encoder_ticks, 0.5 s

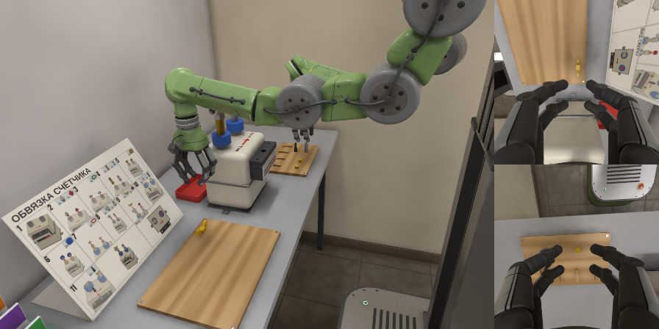R joints 20 -19 60 59 128 133 22, 426 -333 828, -10 -1 -100, 2 100 -2, 41, tips 18 -29 147, 18 29 146, -18 28 146, -18 -29 146. L joints -4 21 46 32 136 124 -42, 614 157 894, -1 0 -100, 100 -4 -1, 26, tips 19 21 147, 18 -21 146, -18 -21 146, -18 21 146. Torso joints 736. Base. Camera 147 891 1370, 35 -81 -46, -93 -36 -7
2272,1834,2729,2722,3510,3560,2301,41,18,-29,147,18,29,146,-18,28,146,-18,-29,146,1999,2287,2573,2416,3601,3464,1574,26,19,21,147,18,-21,146,-18,-21,146,-18,21,146,736,0,0,2048

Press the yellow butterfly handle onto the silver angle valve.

2272,1834,2730,2722,3510,3560,2301,42,18,-28,146,18,29,146,-18,29,146,-18,-29,146,2015,2355,2348,2408,3730,3218,1699,27,19,21,147,18,-21,146,-18,-20,147,-18,20,147,736,0,0,2048
